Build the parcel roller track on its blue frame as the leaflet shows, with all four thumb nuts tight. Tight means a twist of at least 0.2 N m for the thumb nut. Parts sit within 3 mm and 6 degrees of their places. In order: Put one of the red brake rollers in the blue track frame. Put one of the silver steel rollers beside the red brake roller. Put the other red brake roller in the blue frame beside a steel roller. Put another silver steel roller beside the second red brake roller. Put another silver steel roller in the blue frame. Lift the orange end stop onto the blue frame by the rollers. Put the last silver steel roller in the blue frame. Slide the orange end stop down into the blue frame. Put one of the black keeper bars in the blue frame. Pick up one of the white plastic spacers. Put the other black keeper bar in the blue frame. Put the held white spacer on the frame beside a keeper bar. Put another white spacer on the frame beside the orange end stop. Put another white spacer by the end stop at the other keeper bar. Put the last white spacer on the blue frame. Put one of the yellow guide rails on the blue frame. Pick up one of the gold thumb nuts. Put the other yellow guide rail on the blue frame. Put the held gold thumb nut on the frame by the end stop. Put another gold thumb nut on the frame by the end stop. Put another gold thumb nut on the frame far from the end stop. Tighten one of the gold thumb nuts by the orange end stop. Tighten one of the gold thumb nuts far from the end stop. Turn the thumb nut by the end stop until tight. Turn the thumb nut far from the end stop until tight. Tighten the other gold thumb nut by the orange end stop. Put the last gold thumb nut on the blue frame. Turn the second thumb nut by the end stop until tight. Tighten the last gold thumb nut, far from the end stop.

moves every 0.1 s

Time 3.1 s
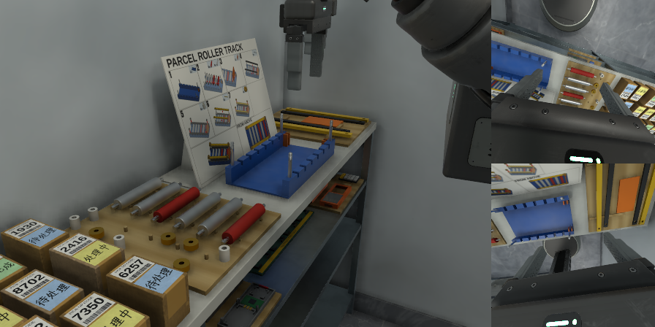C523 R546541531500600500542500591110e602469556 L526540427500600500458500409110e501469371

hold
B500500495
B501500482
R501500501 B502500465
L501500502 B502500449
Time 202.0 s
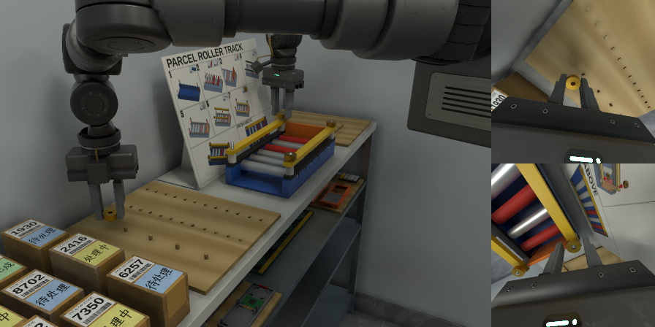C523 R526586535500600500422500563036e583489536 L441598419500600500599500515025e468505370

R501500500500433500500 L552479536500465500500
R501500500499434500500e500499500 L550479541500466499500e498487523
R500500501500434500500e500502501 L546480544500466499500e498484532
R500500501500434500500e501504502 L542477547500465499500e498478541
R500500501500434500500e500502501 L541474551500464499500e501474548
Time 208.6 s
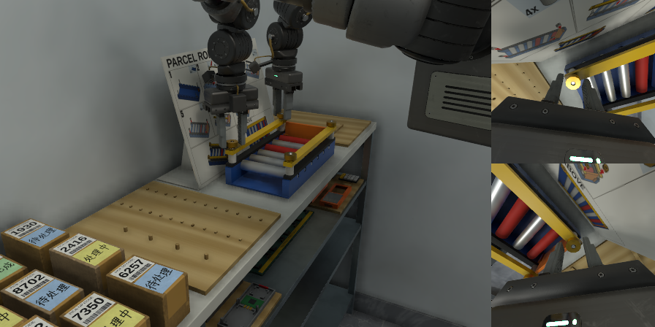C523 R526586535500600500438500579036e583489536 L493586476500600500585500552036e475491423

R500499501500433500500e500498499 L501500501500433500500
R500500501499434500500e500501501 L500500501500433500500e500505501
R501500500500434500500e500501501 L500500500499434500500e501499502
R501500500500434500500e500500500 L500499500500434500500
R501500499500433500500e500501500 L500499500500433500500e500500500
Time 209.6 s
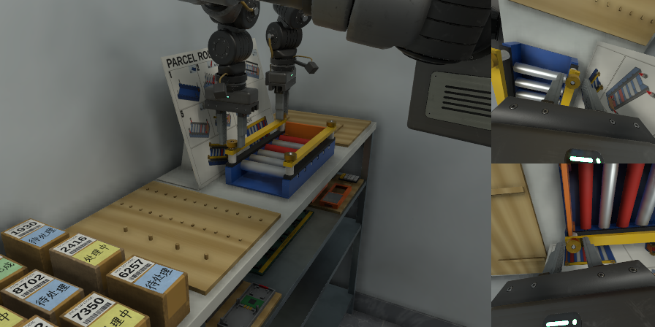C523 R526586535500600500476500403036e583489536 L493586476500600500406499535036e475493423

R501500500500433500500e500501500 L501500500500434500500e500501501
R501500500500434500500e500501500 L501500500500434499500e500501501
R500500501500434500500e500499499 L500500499500434499500e500497500
R500500500500434500500e500500500 L500500499500438500477
R500500500500433500500e500500500 L501500500500460500500
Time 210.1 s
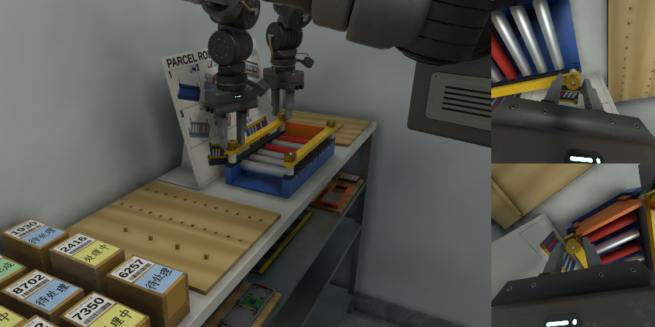C523 R526586535500600501576500436036e583488535 L493586476500600500424500435031e475493423

R501500500499434500500 L501500500500490500500
R501500500500434499500 L501500500500525500500
R500499500500438500477 L501500500500550500500
R500499500500461500500 L501500500500564500500e503489502
R500499501500491500500 L501500501500567500500
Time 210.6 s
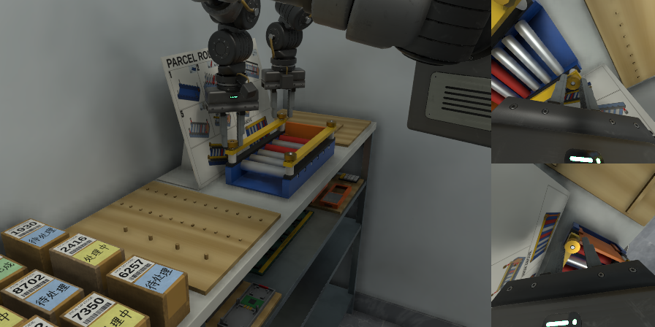C523 R526586535500600501598500519028e582484533 L493586476500600500401500489024e475491424

R500500500500526500500 L501500501500567500500
R501500501500551500500 L501500500500567500500e504491503
R501500500500564500500 L501500500500566500500
R501500500500566500500 L501500500500566500500
R501500500500567500500 L501500500500567500500e505489504
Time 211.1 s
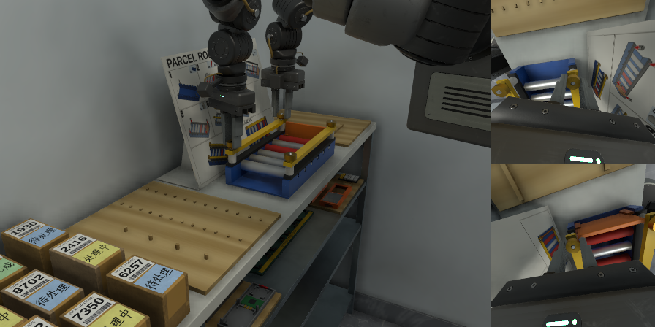C523 R526586535501600500578500437026e583489536 L493586476500600500446500584024e477487425

R501499500500567500500 L501500500500567500500
R502499500500567500500 L501500500500567500500
R502499500500567500500 L501500500500568500500e500499500
R501500500500567500500e502511505 L501500500500567500500
R500500500500566500500e501504502 L501500500500566500500
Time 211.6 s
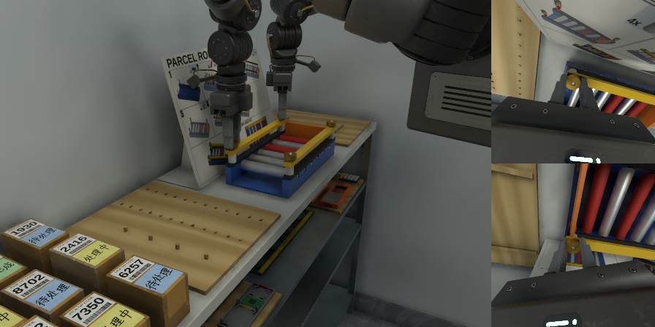C523 R526586535501600500478500403024e584497539 L493586476500600500552500585024e478484426

R500500501501567500500e500502501 L501500499500567500500e499501498
R500500501501566500500e500501500 L501500499500567500500
R500499501501566500500e500499500 L501500499500566500500e499502499
R500499502501567500500e500499500 L501500499500567500500e499502499
R500499502501567500500e500500500 L501500499500567500500
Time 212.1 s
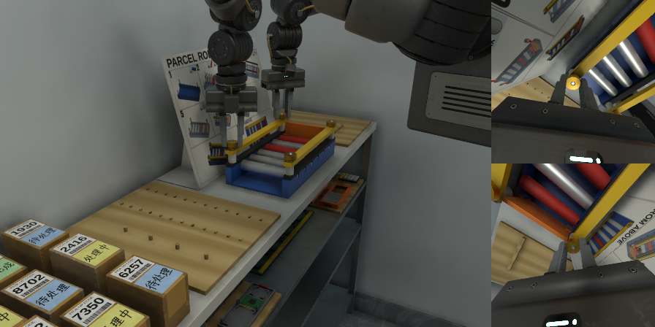C523 R526586535500600499403500477024e584497540 L493586476500600500600500491024e479483426

R500499502501568500500e500499499 L501500499500567500500e499501499
R501499502501566500500e499499499 L501500499500566500500
R501499502501567499500e500500500 L501500499500567500500e500500500
R502500502500567499500e500499499 L500500499500568500500e498504499
R502500502500564499500e499500499 L500500499500563500500
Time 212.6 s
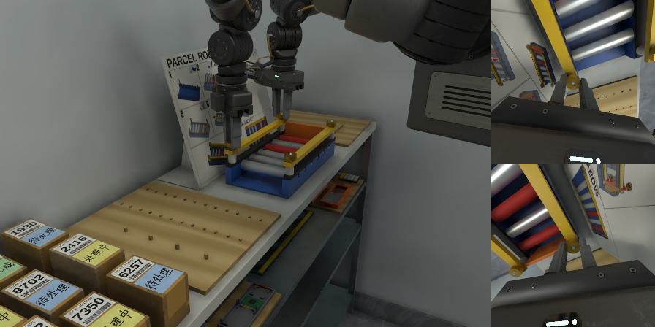C523 R526586535499600500436500577024e584498540 L493586476500600500536500407024e479483426

R502500502501543499500 L500500499500542500500
L500500499500519500500
hold
hold
hold
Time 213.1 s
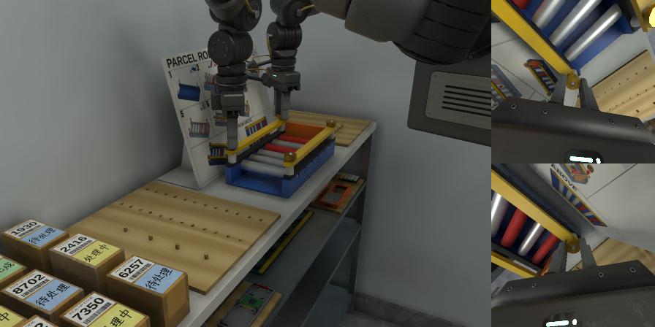C523 R526586535499600500459500591024e584498540 L493586476500600500509500400024e479483426

R503500501500525499500e500496499 L500500499500524500500
R503500501500549499500e500497499 L500500499500544500514
R503500501500564499500e500497499 L500500499500537500512
R503500501500566499500 L500499500500510500500
R503500501500567499500e500504501 L500499500500475500500
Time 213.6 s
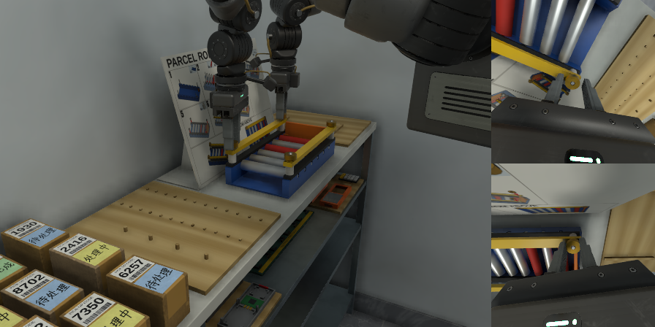C523 R526586535500600500541500591024e584498540 L493586476500600500474500404036e480481427

R503500500500563499515e500505501 L500499501500450501500
R503500500500539499512 L500500500500437501500
R502500500500509500500 L500500500500434500500
R499500499500475500500 L500500500500433500500
R498500499500450500500e498487495 L500500500500432500500
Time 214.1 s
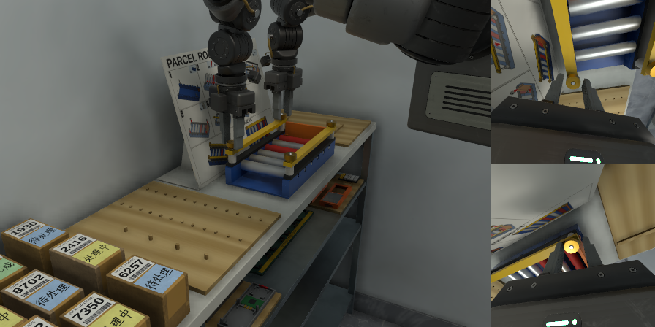C523 R526586535500600500562500579036e585499540 L493586476500600500570500429036e477486425

R499500499500436500500 L501500500500433500500
R501499500500434500500 L501500500500434500500
R501500499500434500500e498484493 L501500500500434500500
R500500500500434500500 L501500500500434500500e497508497
R500500500500434499500 L500500499500434500500
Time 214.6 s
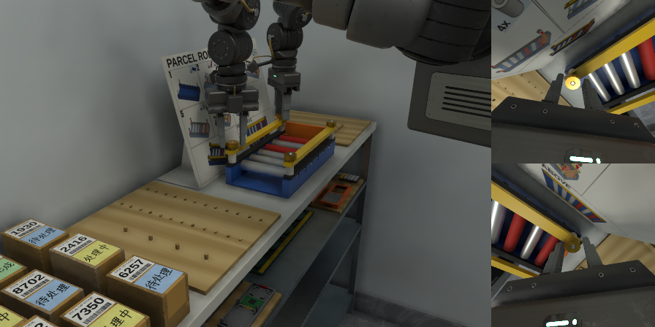C523 R526587535500600500457500590036e584491537 L493586476500600500595500532036e475492424

R500499500500434500500e498493496 L500500500500434500500
R500499500500433500500e500499500 L500501499500433500500e499504500
R501500500499434500500e501501501 L500500500500434500500e501497501
R501500501500434500500e500500500 L501500500500434500500
R500500501500433500500e500500500 L501500501500433500500e500502500
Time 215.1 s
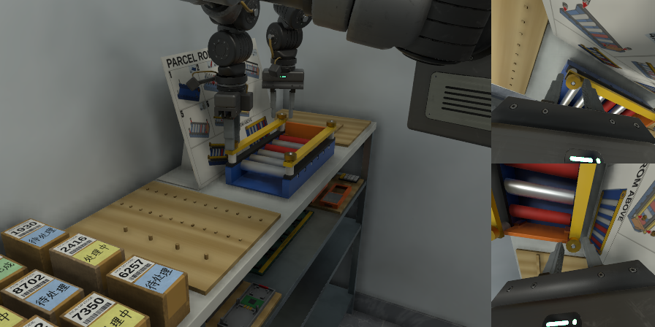C523 R526586535500600500400500502036e583489536 L493586476500600500513500599036e475493423

R500499500500433500500e500501500 L500500500500434500500e501498502
R500500500500433500500e499502500 L500500500499433500500
R500500499500433500500e499500499 L500499500500433500500
R500500499500434500500e499499499 L501499500500433500500e500498499
R500500499500433500500e500498499 L500500499500433500500
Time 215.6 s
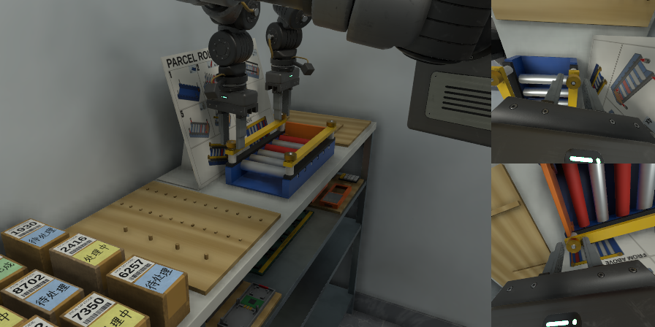C523 R526586535500600500454500411036e583489536 L493586476500600500417500555036e475493423

R500499499500433500500e500500500 L500500499500433500500
R501499500500433500500e500501501 L500500500500434500500e500500500
R500500500499433500500e500499500 L500500500500433500500e501497501
R501500500499434500500e499499499 L500499501500434500500
R501499500500434500500e500500500 L501499501500438500477
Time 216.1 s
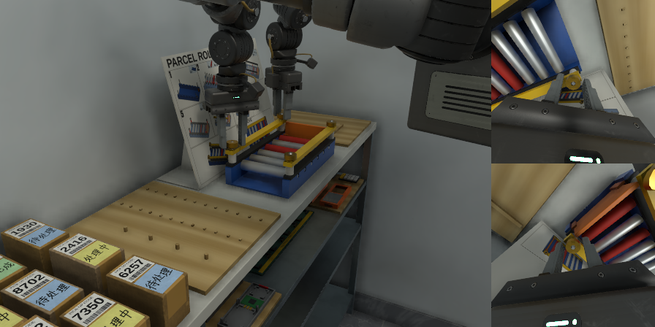C523 R526586535501600500560499420036e583488535 L493586477500600500413500450036e475493423

R500499500500434500500e501501501 L501499500500461500500
R500500500500433500500 L500500499500490500500
R500501500500434500500 L501500501501526499500
R501500500500439500477 L501500501500550500500e502491501
R501500500500462500500 L501500500500563500500
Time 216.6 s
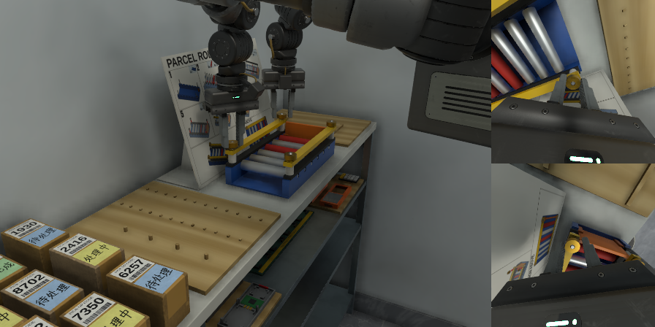C523 R526586535500600501599500514027e582485533 L493586476500600500406500467025e475493423

R501500500500491500500 L501500500500566500500
R501500500500525500500 L501501500500567500500e503491502
R501500500500550500500 L501501500500568500500
R501500500500565500500 L501501500500568500500
R501500501500568500500 L502501500500567500500e504491504
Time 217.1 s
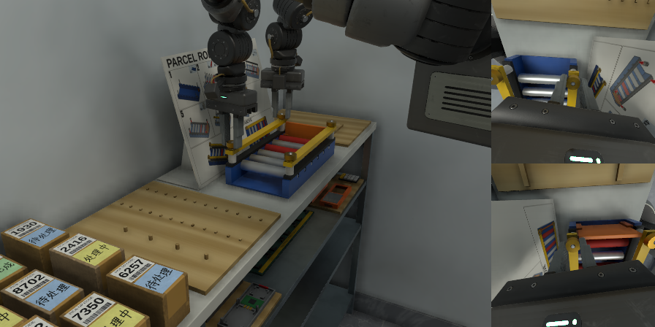C523 R526586535500600501590500457024e583488535 L493586476500600500429500571024e476489424

R501500501500568500500 L502501500500566500500
R501500501500568500500 L502501500500567500500
R501500500500567500500 L502501500500567500500e505490504
R502500500500566500500 L502500500500567500500
R502500500500567500500e502512505 L502500500500567500500e502498502
